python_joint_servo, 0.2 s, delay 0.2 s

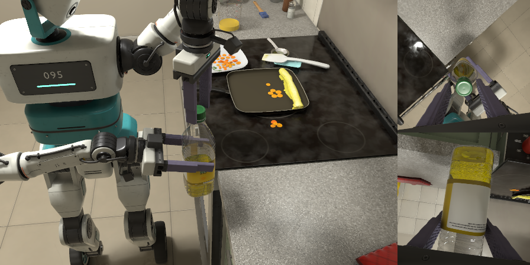R joints 64 -11 -81 85 63 -23 -1, 331 383 152, -2 98 -22, -100 -2 0, 79. L joints 6 136 14 104 -40 95 77, 330 364 301, 0 0 -100, 84 -55 0, 56. Torso joints 379. Camera 1008 300 839, -74 7 -67, 10 99 -1
right.servo_j([1.112, -0.184, -1.410, 1.483, 1.102, -0.408, -0.010])
right.gripper.move(0.079)
left.servo_j([0.100, 2.369, 0.246, 1.818, -0.704, 1.656, 1.342])
left.gripper.move(0.056)
torso.move(0.379)

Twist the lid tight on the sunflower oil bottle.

right.servo_j([1.113, -0.183, -1.409, 1.486, 1.101, -0.410, -0.009])
right.gripper.move(0.069)
left.servo_j([0.103, 2.372, 0.246, 1.825, -0.705, 1.654, 1.346])
left.gripper.move(0.016)
